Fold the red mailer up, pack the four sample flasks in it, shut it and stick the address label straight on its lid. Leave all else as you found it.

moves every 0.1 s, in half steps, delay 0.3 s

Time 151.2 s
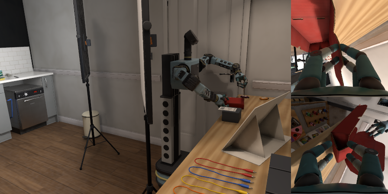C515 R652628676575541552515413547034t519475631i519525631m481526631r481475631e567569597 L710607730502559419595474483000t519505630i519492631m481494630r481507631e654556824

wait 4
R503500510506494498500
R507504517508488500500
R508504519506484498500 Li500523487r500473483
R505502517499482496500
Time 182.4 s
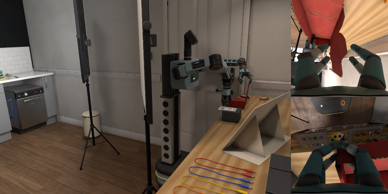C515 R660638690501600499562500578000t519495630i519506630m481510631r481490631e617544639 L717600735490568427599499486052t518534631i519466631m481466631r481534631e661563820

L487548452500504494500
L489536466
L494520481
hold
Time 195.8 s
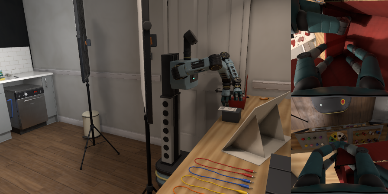C515 R660639690502600498562500578000t519496629i519505630m481509630r481491630e617545639 L683633686482561423513579560047t518525631i519463632m481475631r481525631e683552786

L501524498i500546485
R498520499 L501524498
L501526498i500544484
hold
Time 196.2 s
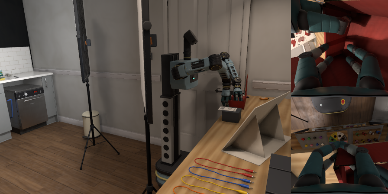C515 R660639690502600498563500578000t519496629i519505630m481509630r481490630e617545639 L683633686482561422513580559043t518525631i519467632m481475631r481525631e683552787

Li500545483
hold
Li500546482
Li500546481
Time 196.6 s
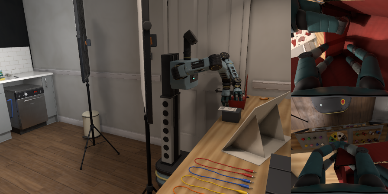C515 R660639690502600498562500578000t519496629i519505630m481509630r481491630e617545639 L684633687482560422512580559043t518525631i519466632m481475631r481525631e683553787

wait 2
R498516499 Le506484471
R497512497
R497510497
R497506497
hold
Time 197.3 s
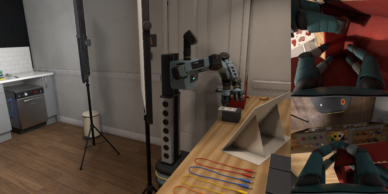C515 R660639690502600498563500578000t519496629i519505630m481509630r481491630e617545639 L684633687482560422512580558043t518525631i519466632m481475631r481525631e683552787

hold
hold
R498506499t500519488i500469477m500464476r500536476
R498504499t500508495i500483489m500479488r500521488 L501524498
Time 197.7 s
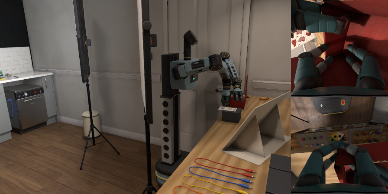C515 R660639690501600499562500578000t519496629i519505630m481509631r481491630e617545638 L684633687482560422512580558044t518525631i519466632m481475631r481525631e683551786

R498502499t500494500i500503499m500498498r500502498
R498500499t500489502i500510502m500506501r500494501
Ri500510502m500506500r500493501
R499500498m500505501r500494501
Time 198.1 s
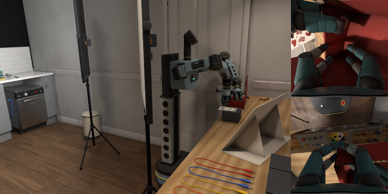C515 R660638690501600499562500578000t519494629i519505629m481511631r481490630e617545638 L684633687481560422513580558044t518525631i519466632m481475631r481525631e683551786

Rm500503500r500497500
Rm500501500
Rm500499500r500501500
Rm500499500
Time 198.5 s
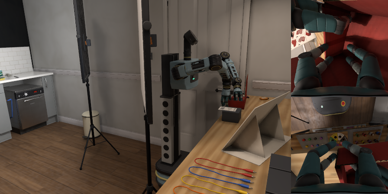C515 R659638690500600499563501578014t519485631i519515631m481516631r481484631e617545638 L684633687482560422512580558044t518525631i519466632m481475631r481525631e683551786

L501522496
L501516496
L501512498
L499508498
L499504498
L500502500
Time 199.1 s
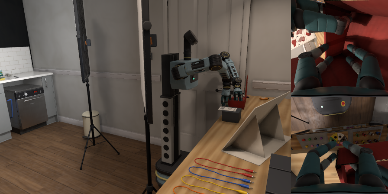C515 R659638690500600499563501578014t519485631i519515631m481516631r481484631e617545638 L684632687482560422512580559042t518525631i519468631m481475631r481525631e683551786

L500500500
L501498504i500538483
L501496504
L501494504i500527488
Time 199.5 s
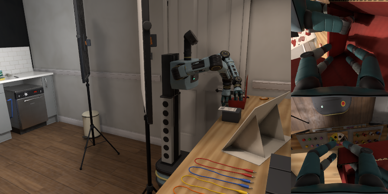C515 R659638690500600499563500578015t519485631i519515631m481516631r481485631e617545638 L684631686482561423513579560035t518525631i519475631m481475631r481525631e683549786

L496486501i500483508
Li500470513
Li500470512
hold
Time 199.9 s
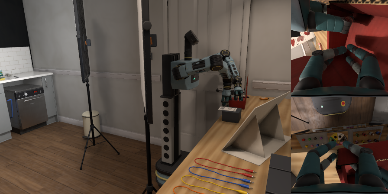C515 R660639690500600499563501578015t519485631i519515631m481516631r481485631e617545638 L685630687483563424513578561002t518525631i519508617m481475631r481525631e682546785

hold
hold
Li500498500
hold
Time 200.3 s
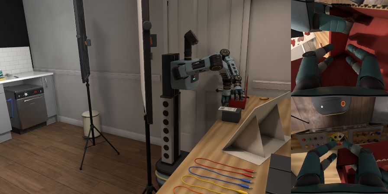C515 R660638690500600499563501578015t519485631i519515631m481516631r481485631e617545638 L684629687483563424513578562032t518525631i519477631m481475631r481525631e682545785

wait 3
L496498501
hold
hold
R498500499 L496500499
hold
hold
R498480499t500490500i500510500m500510500r500490500 L502490512t500488500i500512500m500512500r500489500
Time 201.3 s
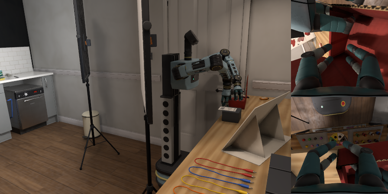C515 R660638690500600499563501578015t519485631i519515631m481516631r481485631e617545638 L684629687483563424514578562035t518525631i519475631m481475631r481525631e682544785

R498458499 L506482525
R498438499 L509472537t500488500i500512500m500512500r500488500
R496430499e483466491 L512466545t500496499i500506498m500507498r500494498
R497426497500498500500e483464491 L513462550t500488495i500518492m500518492r500482492
R498428499500496500500e483468493 L511460557t500497499i500504499m500504499r500496499
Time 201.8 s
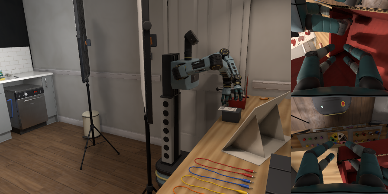C515 R660635690500600499563500578030t519476631i519523631m481523631r481477631e616544637 L685627689483563424513578562016t518515631i519483631m481484631r481517631e681543787

R498446501500486500500e488480495 L511456564t500493497i500511496m500511496r500490496
R501466502500476500500 L509452570t500504502i500494503m500494503r500504503
R499482502498466501500 L508450573t500499500i500502500m500503499r500498500
R501488504498462501500 L506450575t500504502i500494503m500494502r500504503
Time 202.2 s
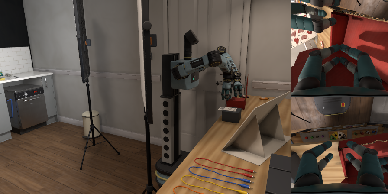C515 R660622690501600499561500579034t519475631i519525631m481526631r481475631e613538636 L687621698484563424513578561000t518508629i519493628m481494629r481508628e676539794

R500490506500458500500 L498456576i500496502r500503502
R500492508500458500500 L491464574
R504492511500456500500 L480476571502502501500m500498501
R506494513498456499500e510506512 L473486569
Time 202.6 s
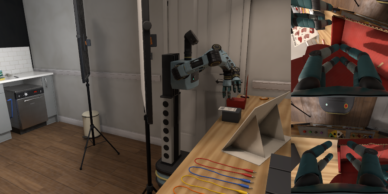C515 R660619690500600499545501589034t519475631i519525631m481526631r481475631e612537635 L689613711484563424513578561002t518510630i519492630m481492630r481509630e667533803

R506496513498454499500e510506514 L467492569
R507496515500452500500e510506514 L462494568
R509496514500452500500 L457496563
R509496516500452500500 L455496558
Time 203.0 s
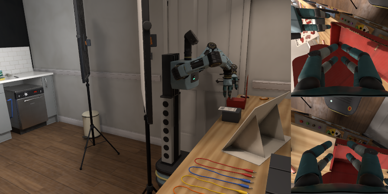C515 R661618693501600498518502598034t519475631i519525631m481526631r481475631e614539636 L686609724483563424513577562007t518512631i519489631m481489631r481511631e655528812

R507496515499452498500 L457498551
R507496515499452498500 L463498543
R507498515500452500500 L475498528
R507498515500452500500
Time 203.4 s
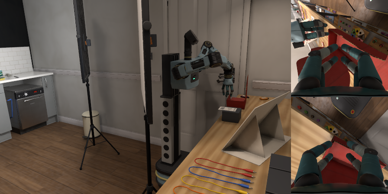C515 R662617695501600498493502600034t519475631i519525631m481526631r481475631e615540638 L680609733483563424513577562007t518512631i519489631m481489631r481511631e648525814

R507500515500452500500e509510514 L493498504
R507500517502452499500e509508514 L496498499502500499500
R507500517502454499500 L496498499
R508500519500454500500
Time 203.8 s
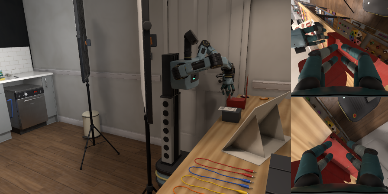C515 R664617698501600499462502593034t519475631i519525631m481526631r481475631e617543640 L676608738483563425513577562007t518512631i519489631m481489631r481511631e642522815

R508502519500456500500
R509504516500456500500
R507506515502458501500
R504506513502458501500
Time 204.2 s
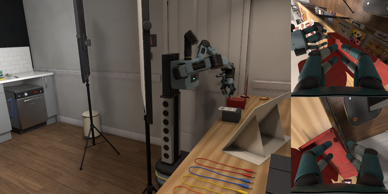C515 R665617701501600499441501581034t519475631i519525631m481526631r481475631e618544641 L676608738483564425513577563007t518512631i519489631m481489631r481511631e641522815

R501506510502460499500
R500508506500462500500e505508509
R499514504499468498500
R497524503499476498500
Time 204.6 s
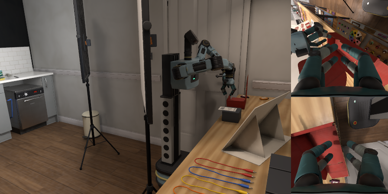C515 R666618704500600501421500561034t519475631i519525631m481526631r481475631e620548644 L676608738483564425513577563007t518512631i519489631m481489631r481511631e641522815

R494544502499484496500
R494562500498492494500
R497570497
R499564498499500496500e507526510
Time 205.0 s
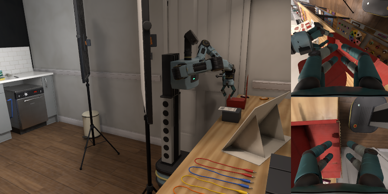C515 R666621704501600500413500549034t519475631i519525631m481526631r481475631e620549644 L676608738483564425513577563007t518512631i519489631m481489631r481511631e641522815

R499542498
R498520501
hold
hold
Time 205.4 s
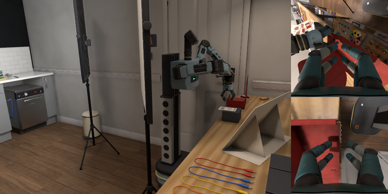C515 R666633704503600499412503547034t519475631i519525631m481526631r481475631e622554645 L676608738483564425513577563007t518512631i519489631m481489631r481511631e641522815

hold
hold
hold
R496498499
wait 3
Rt500505500i500495500m500495500r500505500
hold
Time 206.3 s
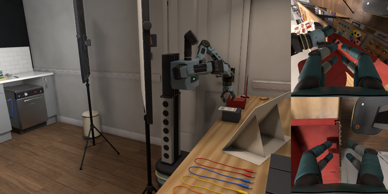C515 R666634704503600499412503547034t519475631i519525631m481526631r481475631e622554645 L676608738483564425513577563007t518512631i519489631m481489631r481511631e641522815

Rt500505500i500495500m500495500r500505500
Rt500505500i500495500m500495500r500505500
Rt500505500i500495500m500495500r500505500
Rt500505500i500495500m500495500r500505500
Rt500505500i500495500m500495500r500505500
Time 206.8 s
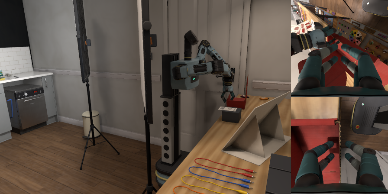C515 R666634704503600499412503547025t519479631i519521631m481521631r481479631e622554645 L676608738483564425513577563007t518512631i519489631m481489631r481511631e641522815

Rt500505500i500495500m500495500r500505500
Rt500505500i500495500m500495500r500505500
Rt500505500i500495500m500495500r500505500
Rt500505500i500495500m500495500r500505500
